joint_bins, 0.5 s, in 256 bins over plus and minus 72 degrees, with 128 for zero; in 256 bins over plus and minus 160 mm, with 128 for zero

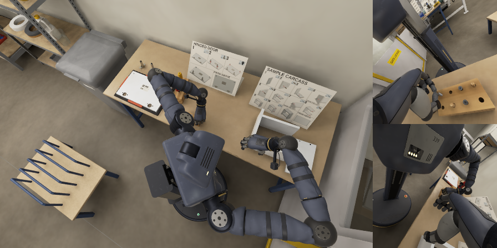R joints 107 32 -95 111 -43 68 119, 347 -14 305, 0 0 -100, -68 73 0, 68, tips 15 5 124, 21 88 125, 4 88 125, -13 88 122, -28 90 109. L joints 59 99 -97 124 -66 67 65, 196 357 65, -2 -4 -100, 56 83 -4, 0, tips 18 -36 106, 19 -52 108, 7 -44 67, -10 -42 59, -21 -40 54. Torso joints 718. Base. Camera 39 -175 1282, 5 41 -91, 92 -37 -11

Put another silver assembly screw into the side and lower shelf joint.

128 128 128 128 128 128 128 182 128 128 128 128 128 128 128 128 128 128 128 128 128 128 128 129 131 130 130 129 130 128 0 128 131 129 128 125 129 128 128 128 128 128 128 128 128 128 128 128 128 128
